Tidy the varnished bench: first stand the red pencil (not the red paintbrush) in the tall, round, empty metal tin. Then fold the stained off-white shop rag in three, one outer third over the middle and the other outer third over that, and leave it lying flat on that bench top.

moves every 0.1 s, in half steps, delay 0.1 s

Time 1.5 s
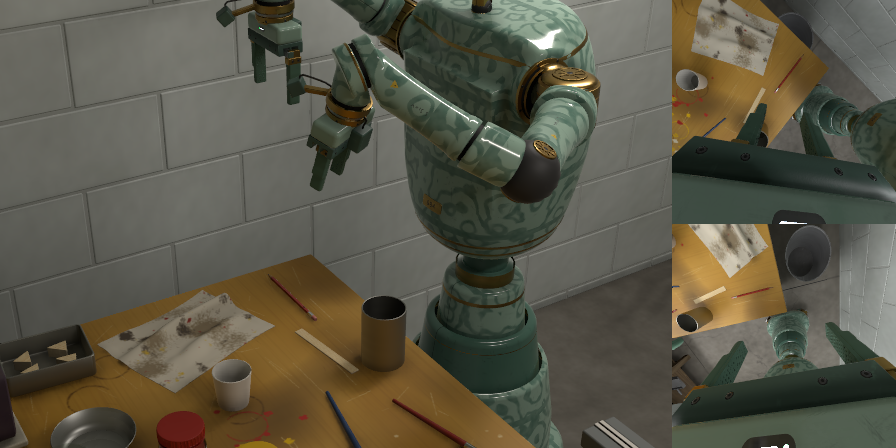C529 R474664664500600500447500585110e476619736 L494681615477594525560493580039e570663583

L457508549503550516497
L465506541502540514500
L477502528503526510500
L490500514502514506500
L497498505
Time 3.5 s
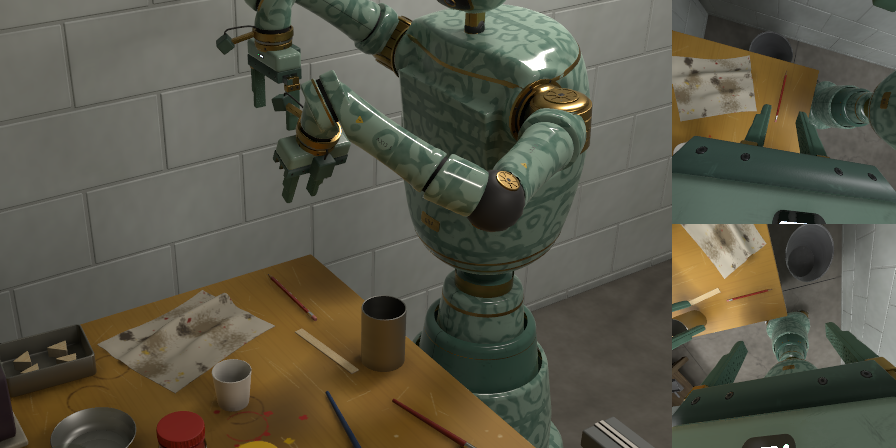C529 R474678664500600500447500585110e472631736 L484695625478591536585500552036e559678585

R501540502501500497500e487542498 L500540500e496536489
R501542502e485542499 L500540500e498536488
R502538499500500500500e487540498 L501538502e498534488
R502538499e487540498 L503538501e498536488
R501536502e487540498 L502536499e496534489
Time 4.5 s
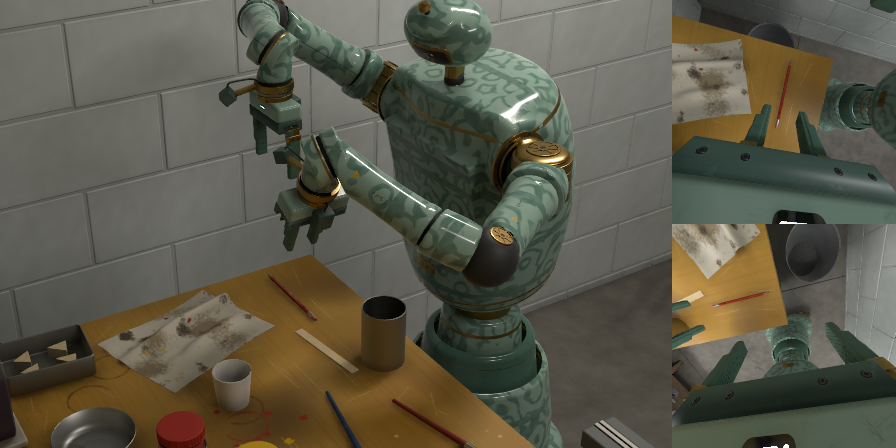C529 R474700664501600500447500585110e464654735 L484718625479591536586500552036e557698578

R503534503e485540499 L503534501e496534487
R503526503e487536498 L503524501e496528487
R503516501e493524498 L503514501e497516490
R504504501499500503500e498510501 L503504503501500502500e501502496
L503498503
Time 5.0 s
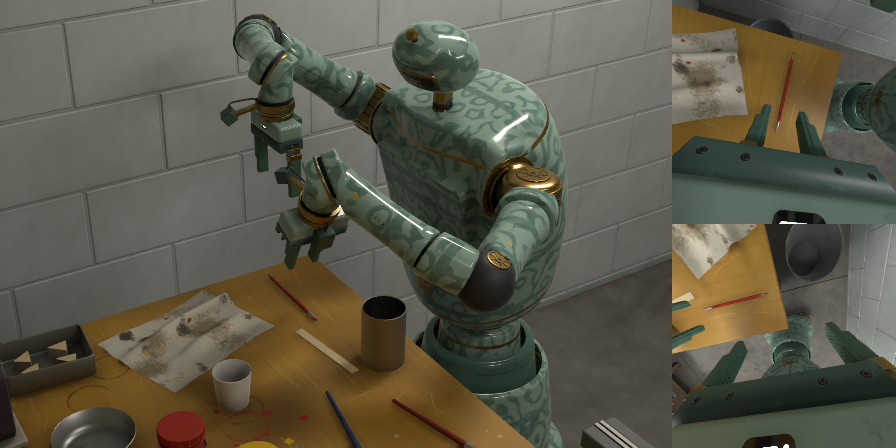C529 R474709664501600500447500585110e460664735 L485726625479591536586500552036e556706575

R503498503500500500500
hold
hold
L500508500
L500520500
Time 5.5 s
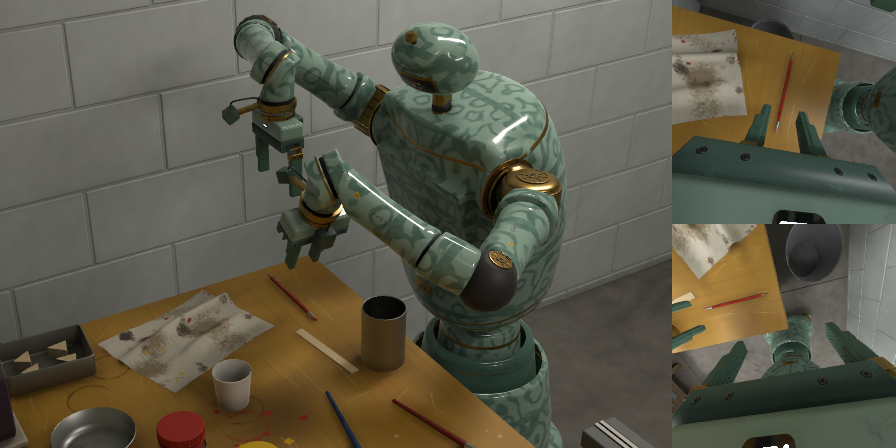C529 R474708664500600500447500585110e461664735 L485726625478590536586500552036e557705575

L500540500
L500556500499500498500
L502560499
L502558499
L502544499
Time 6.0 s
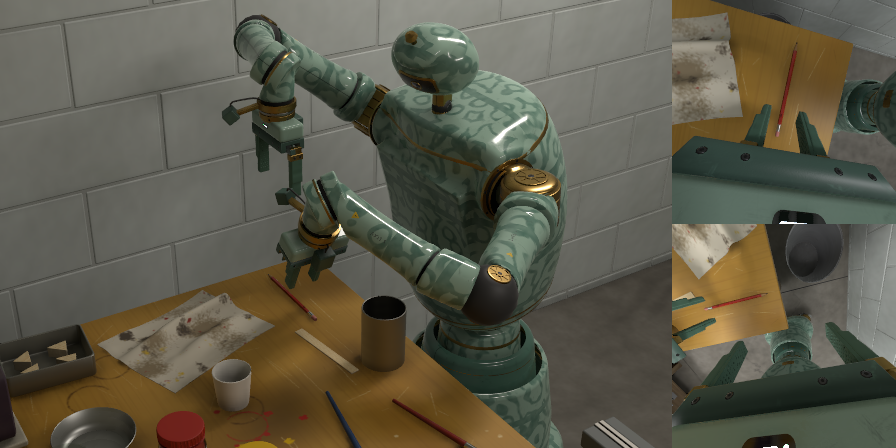C529 R474708664500600500447500585110e461664735 L485737625479591536586499552036e558712574

L500528500
L501512502498500501500
hold
hold
hold
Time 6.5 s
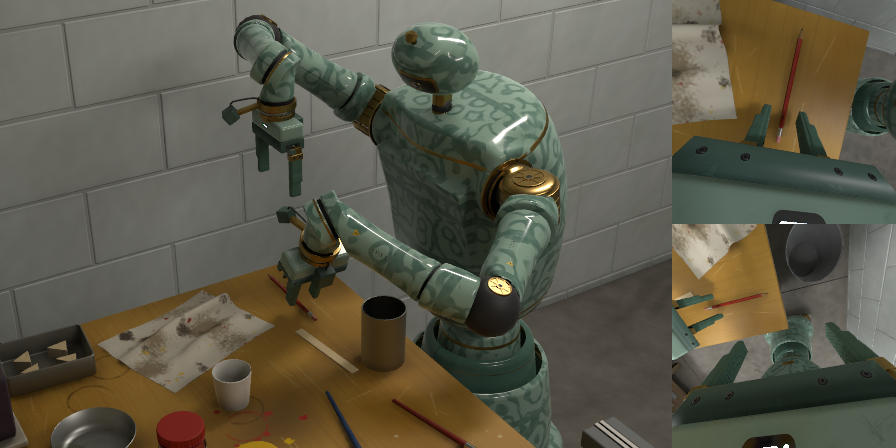C529 R474708664500600500447500585110e461664735 L485744625478591536586500552036e559716574

L501502502
L503504503
L504506505
L504508507503498501500
L504508505
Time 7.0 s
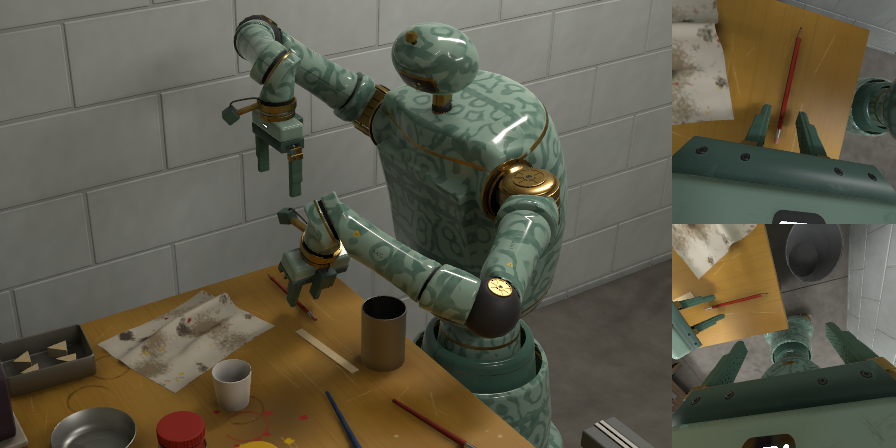C529 R474708664500600500447500585110e461664735 L485745626478591536586500552036e559717574

L503508501500500500500
L501508502
L501508502
L500508500
L502508499
